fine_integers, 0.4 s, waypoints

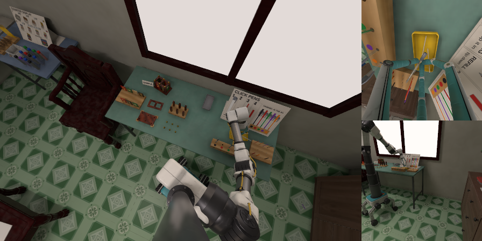R 595 -117 825, 1 -33 -94, 100 4 0, 5, tips 0 -16 199, 5 3 199, -4 2 199. Base. Head 39 69. Camera 19 29 2039, 28 23 -93, 63 -78 0
59538,-11729,82457,19978,20708,-3476,479,0,-1598,19903,522,289,19890,-374,238,19950,0,0,0,6825,11999

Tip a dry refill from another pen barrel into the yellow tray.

59521,-11412,81918,18760,19615,-5157,0,0,-1170,19756,51,-18,19672,385,-186,19661,-24,65,-4,6826,12000
